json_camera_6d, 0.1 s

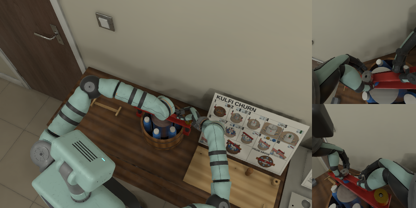R 104 52 1266, -82 17 55, 16 -86 49, 2, tips 12 32 104, 18 46 105, 4 47 105. L 31 23 1283, 4 51 86, 17 85 -50, 35, tips 13 -15 104, 18 -63 105, 4 -63 105. Base. Camera 1352, -4 -50 -86
{"right": {"position": [0.104, 0.052, 1.266], "rotation": [-0.553, -0.488, -0.675, 0.156, -0.857, 0.491], "gripper": 0.002, "thumb": [0.012, 0.032, 0.104], "index": [0.018, 0.046, 0.105], "middle": [0.004, 0.047, 0.105]}, "left": {"position": [0.031, 0.023, 1.283], "rotation": [0.985, -0.164, 0.052, 0.168, 0.847, -0.505], "gripper": 0.035, "thumb": [0.013, -0.015, 0.104], "index": [0.018, -0.063, 0.105], "middle": [0.004, -0.063, 0.105]}, "base": [0.000, 0.000, 0.000]}

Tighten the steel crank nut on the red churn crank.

{"right": {"position": [0.105, 0.053, 1.266], "rotation": [-0.553, -0.488, -0.675, 0.157, -0.857, 0.491], "gripper": 0.003, "thumb": [0.012, 0.032, 0.104], "index": [0.018, 0.046, 0.105], "middle": [0.004, 0.047, 0.106]}, "left": {"position": [0.033, 0.024, 1.281], "rotation": [0.905, -0.381, 0.192, 0.425, 0.775, -0.467], "gripper": 0.035, "thumb": [0.013, -0.015, 0.105], "index": [0.018, -0.063, 0.105], "middle": [0.004, -0.063, 0.105]}, "base": [0.000, 0.000, 0.000]}
